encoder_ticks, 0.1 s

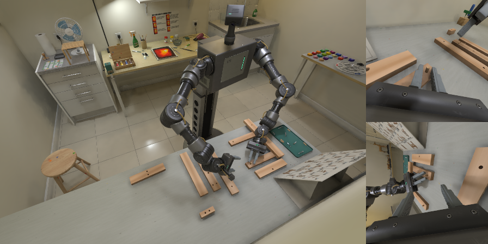R joints 80 59 -111 80 -23 44 -62, 558 -334 124, 14 81 -57, 24 -59 -77, 68. L joints 66 -2 -123 68 15 -16 -94, 577 -183 37, 45 -78 -43, -87 -50 1, 20. Torso joints 783. Base. Camera 799 -828 975, -58 36 -73, 55 84 -2
2962,2716,786,2959,1786,2547,1338,68,2803,2031,652,2821,2213,1866,974,20,783,0,0,2048

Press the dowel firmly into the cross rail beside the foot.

2962,2716,786,2959,1786,2547,1338,68,2803,2031,652,2821,2213,1866,974,14,783,0,0,2048
